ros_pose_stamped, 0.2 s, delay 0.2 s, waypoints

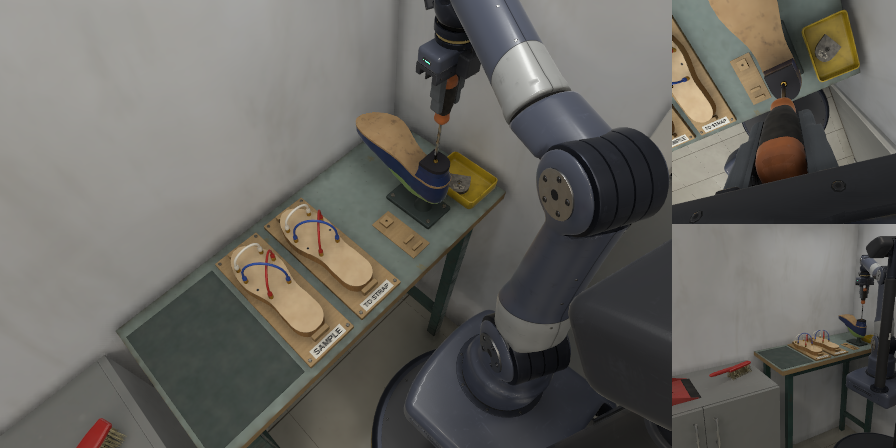R 389 -180 328, 0 0 -100, -15 -99 0, 29. Base. Camera 56 363 884, 43 -35 -83, -70 -71 -7
pose: {position: {x: 0.3895, y: -0.1799, z: 0.3285}, orientation: {x: -0.997, y: 0.075, z: 0.000, w: 0.000}}
gripper: {position: 0.0292}
base: {forward: 0.0000, left: 0.0000, turn_left: 0.000}

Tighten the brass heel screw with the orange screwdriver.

pose: {position: {x: 0.3887, y: -0.1779, z: 0.3284}, orientation: {x: -0.940, y: -0.342, z: 0.000, w: -0.004}}
gripper: {position: 0.0000}
base: {forward: 0.0002, left: -0.0001, turn_left: 0.001}
